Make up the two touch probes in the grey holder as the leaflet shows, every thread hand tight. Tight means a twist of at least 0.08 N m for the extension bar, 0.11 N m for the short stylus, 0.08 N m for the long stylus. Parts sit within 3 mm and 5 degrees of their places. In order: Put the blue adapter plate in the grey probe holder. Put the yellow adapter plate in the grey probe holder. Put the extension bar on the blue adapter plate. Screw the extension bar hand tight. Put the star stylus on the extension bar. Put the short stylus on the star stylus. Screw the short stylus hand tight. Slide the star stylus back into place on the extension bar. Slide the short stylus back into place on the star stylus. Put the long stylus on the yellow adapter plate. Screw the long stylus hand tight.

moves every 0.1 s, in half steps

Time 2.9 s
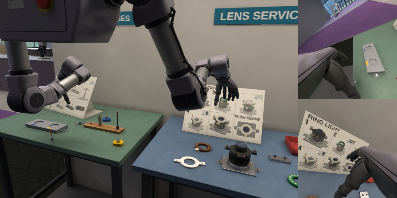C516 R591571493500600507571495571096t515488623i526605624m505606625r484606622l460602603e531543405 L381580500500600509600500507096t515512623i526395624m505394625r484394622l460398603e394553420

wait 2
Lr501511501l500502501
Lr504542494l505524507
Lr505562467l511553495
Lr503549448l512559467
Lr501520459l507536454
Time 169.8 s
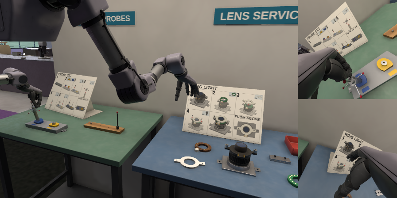C516 R546571509500600507571495570096t515488623i526605624m505606625r484606622l460602603e486543421 L333598538500600500464500407000t515458624i521448626m505449624r489460563l473462557e299540439

Lt501503500i500497500m500495501r500500501
Lt500511500i501489500m500488500r500500503l500500502
Lt500514500i501486500m500485500r500500503l500500502
Lt500512500m500488501r500500502
Lt500510500m500491501r500500501
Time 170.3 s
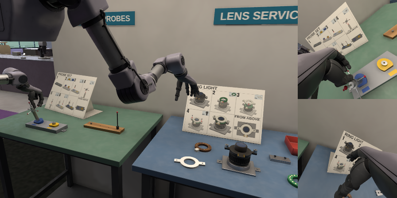C516 R546571509500600507571495570096t515488623i526605624m505606625r484606622l460602603e486543421 L333598538500600500464500407020t515470624i522435626m505435625r489460565l473462559e299540439

Lt500503500m500498500
hold
Lt500499500
Lm500501500
hold
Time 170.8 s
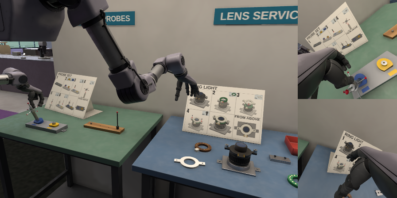C516 R546571509500600507571495570096t515488623i526605624m505606625r484606622l460602603e486543421 L333598538500600500464500407025t515473624i522434626m505433625r489460566l473462559e299540439

hold
Lt500498500i500504499m500502500
Lt500496500i499506499m500505500
Lt500496500
Lt500496500i500504500m500505500
Lt500497500i500503500m500505500
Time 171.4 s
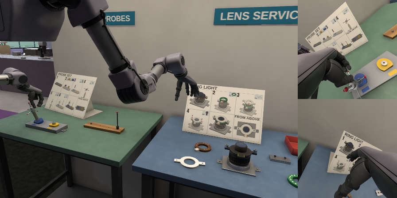C516 R546571509500600507571495570096t515488623i526605624m505606625r484606622l460602603e486543421 L333598538500600500464500407014t515469624i522440625m505439625r489460566l473462559e299540439

Lt500496500i500503500m500505500
Lt500496500i500504500m500505500
Lt500496500m500505500
Lt500496500i500504500m500500499
Lt500495500i500504500m500499499
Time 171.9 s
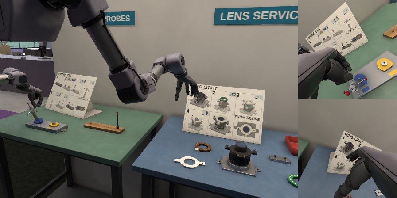C516 R546571509500600507571495570096t515488623i526605624m505606625r484606622l460602603e486543421 L333598538500600500464500407005t515465625i521444625m505444626r489460566l473462559e299540439

Lt500494500i500504501
Lt500494500i500503500
Lt500496498i500502499m500502499
Lt500493497i500503498m500504498r500500499l500500499
L500502500500502500500t500492497i500504498m500506498r500500498l500500498
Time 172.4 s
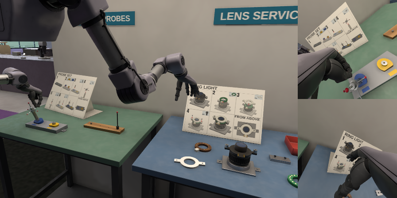C516 R546571509500600507571495570096t515488623i526605624m505606625r484606622l460602603e486543421 L333598538500600500464500407000t515459624i521448625m505442625r489460566l473462559e299540439

L500502500500510500500
L500502498500520500500t501492498i500505499m500505499r500499498l500500498
L500502498500532500500t501492497r500499498
L500502498500540500500t501491497i499507498m500503499
L500500498500544500500t501490496r500500498l500499499
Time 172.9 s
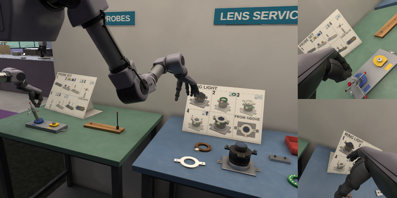C516 R546572509500600507571495570096t515488623i526605624m505606625r484606622l460602603e486543421 L333598538500600500448500415000t515457624i521448626m505447624r489459563l473462556e294536443

L500500498500544498500t502489496i499508497m500503499r500500498l500499498
L500500500500544498500t502488496r500500497
L500500500500540500500t502487495i499509496m500504498l500499498
L500500500500530500500t502486494i499510496m500504498r500499497l500499498
L500500500498518498500t503485494l500499498
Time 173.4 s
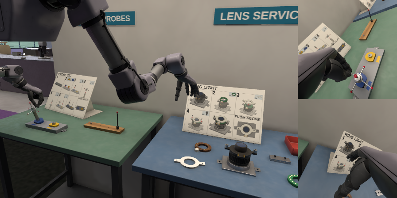C516 R546571509500600507571495570096t515488623i526605624m505606625r484606622l460602603e486543421 L333598538500600501420500440000t514456623i521448626m505449623r488459559l473461554e289532450

Lt503484494i499511496m500505498r500499498l500499498
L500500500500504500500t503484493i499512495r500499498
Lt503483493l500500499
Lm500505497
Lt503482492i499512495m500506497
Lt503484493i499511496m500505498
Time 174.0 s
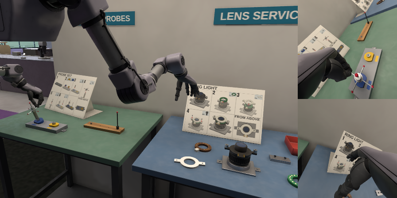C516 R546571509500600507571495570096t515488623i526605624m505606625r484606622l460602603e486543421 L333598538500600500416500445000t514455623i521448626m505450623r488457556l472460551e288531451

Lt502495497i500502498m500498500r500501503l500501502
Lt501510500i501493499m500489501r500502508l500501504
Lt501517501i501487500m500485502r500501507l501502507
Li501488500m500485502r500501506
Li501491500m500489501r500501504l500501504
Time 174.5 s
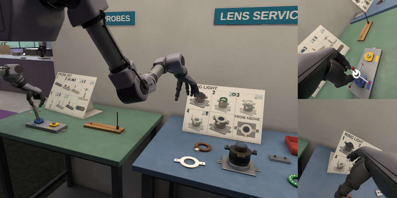C516 R546571509500600507571495570096t515488623i526605624m505606625r484606622l460602603e486543421 L333598538500600500416500445021t515471624i522435625m505434625r489459565l473462558e288531451

Li500497500m500496500
Lm500501500
hold
Lm500502500
Lm500502500
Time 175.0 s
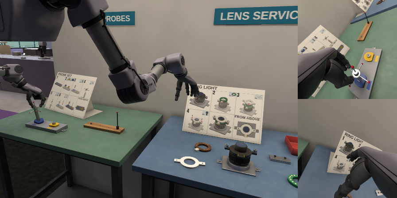C516 R546571509500600507571495570096t515488623i526605624m505606625r484606622l460602603e486543421 L333598538500600500416501445024t515473624i522433625m505433625r489460566l473462559e288531451

hold
hold
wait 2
L498500500
L498498500
L498498500m500499500
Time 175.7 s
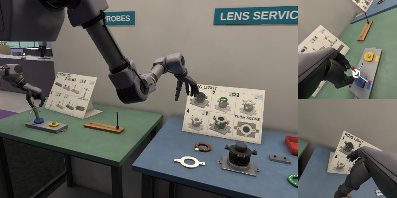C516 R546571509500600507571495570096t515488623i526605624m505606625r484606622l460602603e486543421 L333598538500600500416500445024t515473624i522433625m505434625r489460566l473462559e288531451

L498498500
L498498500
hold
L498498500
hold
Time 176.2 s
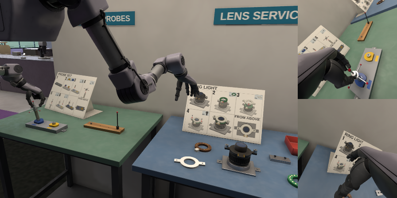C516 R546571509500600507571495570096t515488623i526605624m505606625r484606622l460602603e486543421 L332597538500600500416501445024t515473624i522433625m505433625r489460566l473462559e287530451

hold
hold
L498500496504500500500t500501500i500499500m500499500
L494500490510500500500
L494502484512500500500i500499500m500499500
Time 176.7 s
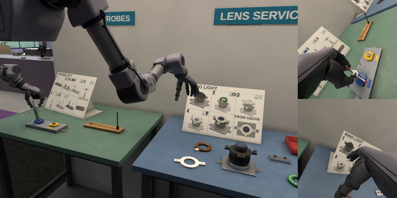C516 R546571509500600507571495570096t515488623i526605624m505606625r484606622l460602603e486543421 L331597537500600505416503445026t515474624i522433625m505433625r489460566l473462559e286529450

L496502484514500498500t500501500
L500502484514500498500
L502502484514500500500
L504502486512500500500
L502500488510500498500
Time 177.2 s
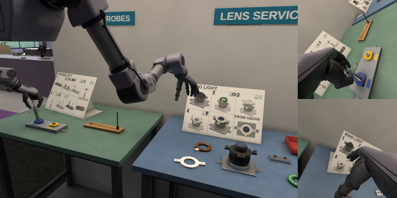C516 R546571509500600507571495570096t515488623i526605624m505606625r484606622l460602603e486543421 L332598533501599516416510446027t515474624i522432625m505432625r489460566l473462560e283527443

hold
L500500498
hold
Lt500497500i500504500m500504500
Lt500495500i499505500m500505500
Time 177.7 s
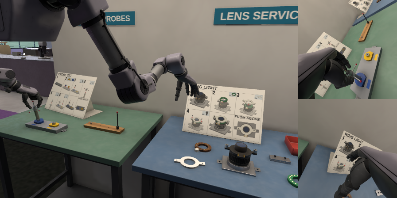C516 R546571509500600507571495570096t515488623i526605624m505606625r484606622l460602603e486543421 L332598533502598518416511446023t515473624i522434626m505434625r489460566l473462560e282526442

Li499506500m500505500
Lt500496500i499506500m500505500
Lt500496500i499506500m500505500
Lt500496500i499506500m500505500
Lt500496500i499506500m500505500
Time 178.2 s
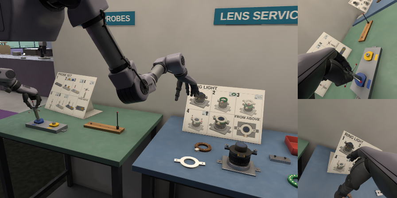C516 R546571509500600507571495570096t515488623i526605624m505606625r484606622l460602603e486543421 L332598533502598518416511446010t515468625i521443626m505441626r489460566l473462559e282526442

Lt500499499i500502499m500501499
Lt501492497i500504498m500503498r500500499l500500499
Lt501485495i500506497m500506497r500500497l500500497
Lt502482494i499508497m500508496
Lr500500497l500500497
Li499508497r500500497l500500498
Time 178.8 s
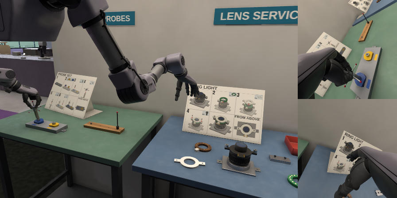C516 R546571509500600507571495570096t515488623i526605624m505606625r484606622l460602603e486543421 L332598533502598518416511446007t515466624i521444625m505442625r489460563l473462556e282526442

Lr500500497l500500498
Lr500500497l500500498
hold
Lr500499497l500499498
L498498502498496498500
L496498504496492496500
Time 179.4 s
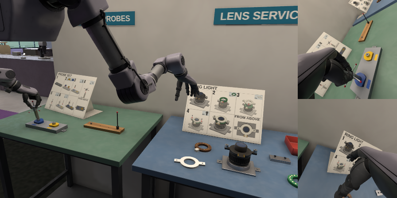C516 R546571509500600507571495570096t515488623i526605624m505606625r484606622l460602603e486543421 L332598533502598517417511445007t515466624i521444625m505442625r488459558l473462553e282526442

L496496506494490496500t501484495r500499499l500499499
L500496506494488498500
L502496508492488500500
L504496508492490502500r500499499l500499499
L502498506494494502500
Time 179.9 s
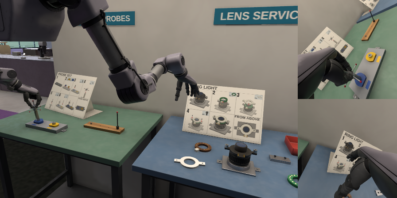C516 R546571509500600507571495570096t515488623i526605624m505606625r484606622l460602603e486543421 L332597535502599511423509437007t515466624i521444625m505442625r488458556l472460551e284528443

L502498504494496502500
L502500504494498502500
L502500504494500502500
L502500504496500502500
L502500506494500502500
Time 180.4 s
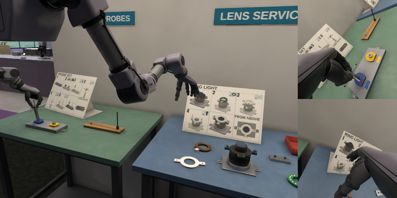C516 R546571509500600507571495570096t515488623i526605624m505606625r484606622l460602603e486543421 L332597535500600506424504435007t515466624i521444625m505442625r488457556l472460551e286530444

L502502508494500504500
L504502510492500504500
L504502510492500504500
L502500510494500502500
L502502506
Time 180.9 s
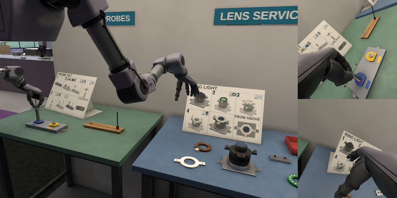C516 R546571509500600507571495570096t515488623i526605624m505606625r484606622l460602603e486543421 L333598537498600500424498435007t515466624i521444625m505442625r488457556l472460551e290533448

L500504502
L500504500
L500498500
hold
hold
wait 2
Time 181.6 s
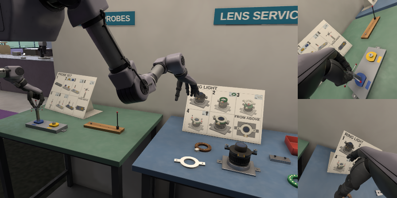C516 R546571509500600507571495570096t515488623i526605624m505606625r484606622l460602603e486543421 L333598538498600500424498435007t515466624i521444625m505442625r488457556l472460551e290533448

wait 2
L500500500500502500500t503476490i499512495m500512494
L500500500500506500500t504471487i499515494m500514493
L500500500500510500500t504471487m500515493
L500500500500518500500i499515494
L500500500500526500500
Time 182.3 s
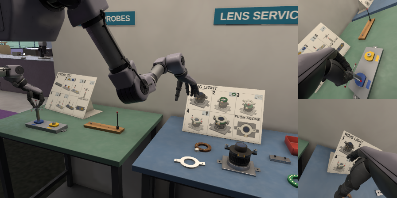C516 R546571509500600507571495570096t515488623i526605624m505606625r484606622l460602603e486543421 L333598538498600500418498443006t516465624i521445625m505443625r488457556l472460551e290532450

L498500500498530500500
L498500500498530500500
L500500500500530500500
L500500498500528500500
L500500498498524500500
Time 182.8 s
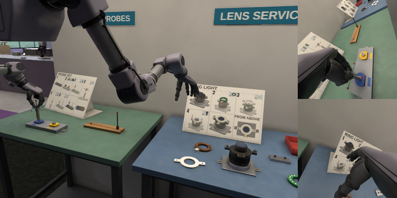C516 R546571509500600507571495570096t515488623i526605624m505606625r484606622l460602603e486543421 L333598538498600501406498467005t518464624i521444625m505443625r488457556l472460551e290531455

L500500498498516500500t500472488i499516493
L500500500500508500500
hold
hold
L498500498498506500500t498472488
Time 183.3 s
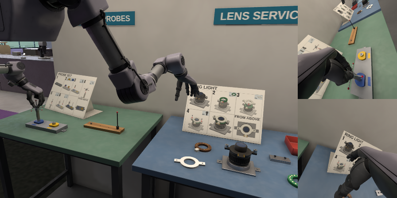C516 R546571509500600507571495570096t515488623i526605624m505606625r484606622l460602603e486543421 L333598538498600501404498472005t518464624i521444626m505443625r488457556l472460551e290531457

L498502498498514500500
L498502498500518500500
L500500498500516500500
L500500498498510500500
hold
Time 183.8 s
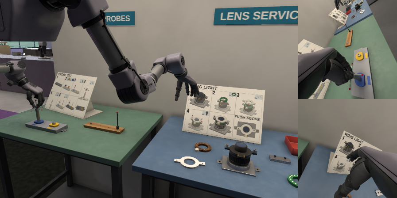C516 R546571509500600507571495570096t515488623i526605624m505606625r484606622l460602603e486543421 L333598537498600501401498483005t518464624i521444625m505443625r488457556l472460551e291532459

Lt497473487
hold
L500502500500502502500
L498502500500508502500
L498502498500514500500
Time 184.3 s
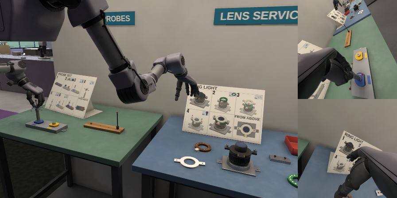C516 R546571509500600507571495570096t515488623i526605624m505606625r484606622l460602603e486543421 L333598538498600501401498486005t517464624i521444625m505443625r488457556l472460551e292532460

L498502498500512500500
hold
hold
L500498500500500500500
hold
Lt496473488
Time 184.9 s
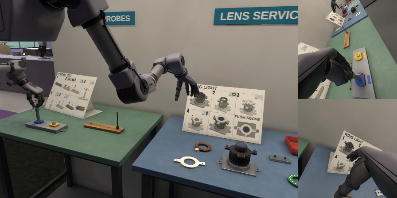C516 R546571509500600507571495570096t515488623i526605624m505606625r484606622l460602603e486543421 L333598538498600502400498491005t517464624i521444625m505443625r488457556l472460551e292532461

hold
L500500500t497477490i499514494m500512493
Lt499490497i500506498m500505498
Lt501500500i500499500m500501500
Lt500501500m500499500
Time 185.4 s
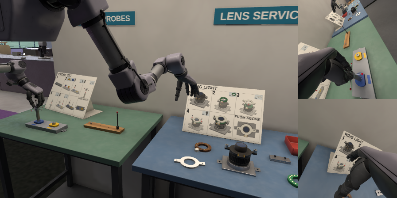C516 R546571509500600507571495570096t515488623i526605624m505606625r484606622l460602603e486543421 L333598538498600502400498491008t518466624i521443626m505442626r488457556l472460551e292532461

Li500499500
Lt499500500m500499500
Lt500502500i500498500m500498500
Lt499506499i501493499m500494499r500501502l500501502
Lt499509500i501488499m500491499r500501505l500501504
Lt498506500i501492500m500494500r500503506l500501504
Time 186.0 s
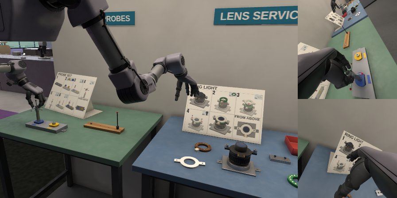C516 R546571509500600507571495570096t515488623i526605624m505606625r484606622l460602603e486543421 L333598538498600501400498491025t516474624i522433625m505433625r488459559l473461554e292532461

Lt499502500r500502506l500501505
Lt499499500r500501505l500501504
Li500501500l500501503
Ll500501502
Lr500500501
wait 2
L498502500498500498500t500501500
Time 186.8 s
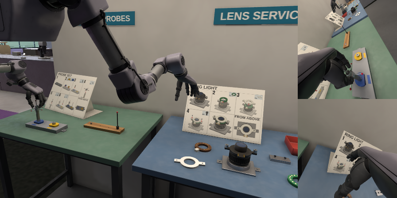C516 R546571509500600507571495570096t515488623i526605624m505606625r484606622l460602603e486543421 L333598538498600501400498491026t515473624i522433625m505432625r489460566l473463559e292532461

L498504500496500498500t500495499i500503499m500503499
L498502500498500498500t500500501i500501500m500502500
Lt500497500i500504500m500504500
Lt500497501m500504501
Lt500496500i500504500m500505500
